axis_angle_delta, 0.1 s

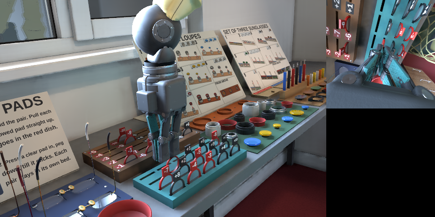R 540 70 46, 1 0 -100, -99 10 -1, 3. Camera 198 463 294, 63 -72 -30, -77 -64 -8

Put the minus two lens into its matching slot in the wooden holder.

position: 0.9 0.2 2.1; gripper: 0.0
